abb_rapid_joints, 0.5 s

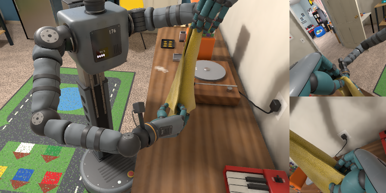R joints 57 30 -61 76 137 -57 1, 440 59 227, -65 73 -21, 74 67 0, 28, tips 15 25 125, 21 68 126, 4 68 125, -13 69 122, -27 70 109. L joints 105 34 -48 60 124 -106 -23, 431 129 483, -20 -30 -93, -20 95 -26, 0, tips 16 -41 125, 23 -52 126, 4 -50 126, -12 -47 121, -27 -49 110. Torso joints 740. Camera 773 -328 697, -60 48 -65, 62 78 1
T_ROB_R: MoveAbsJ [56.6,30.2,-60.9,76.3,136.9,-57.3,1.4], vmax, fine, tool0;
T_ROB_R: g_MoveTo 27.8;
T_ROB_R: Set_thumb [15.2,25.3,124.6];
T_ROB_R: Set_index [21.0,68.0,125.7];
T_ROB_R: Set_middle [4.0,68.2,125.1];
T_ROB_R: Set_ring [-12.6,69.0,121.8];
T_ROB_R: Set_little [-27.3,70.5,109.0];
T_ROB_L: MoveAbsJ [104.5,34.1,-47.7,59.7,123.9,-105.8,-22.9], vmax, fine, tool0;
T_ROB_L: g_MoveTo 0.0;
T_ROB_L: Set_thumb [16.0,-41.2,124.8];
T_ROB_L: Set_index [23.3,-51.7,126.2];
T_ROB_L: Set_middle [3.6,-50.4,125.6];
T_ROB_L: Set_ring [-12.3,-46.8,121.4];
T_ROB_L: Set_little [-27.2,-49.0,109.5];
Set_torso [740.1];

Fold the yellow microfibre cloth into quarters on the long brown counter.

T_ROB_R: g_MoveTo 27.4;
T_ROB_R: Set_thumb [15.3,25.0,124.6];
T_ROB_R: Set_index [21.0,67.9,125.7];
T_ROB_R: Set_middle [4.0,67.9,124.8];
T_ROB_R: Set_ring [-12.6,69.1,121.3];
T_ROB_R: Set_little [-27.0,70.6,109.0];
T_ROB_L: MoveAbsJ [104.6,34.1,-47.7,59.6,123.9,-105.9,-23.0], vmax, fine, tool0;
T_ROB_L: Set_thumb [18.6,-69.2,111.7];
T_ROB_L: Set_index [19.3,-34.8,118.9];
T_ROB_L: Set_middle [4.2,-42.9,121.6];
T_ROB_L: Set_little [-27.1,-49.0,109.5];
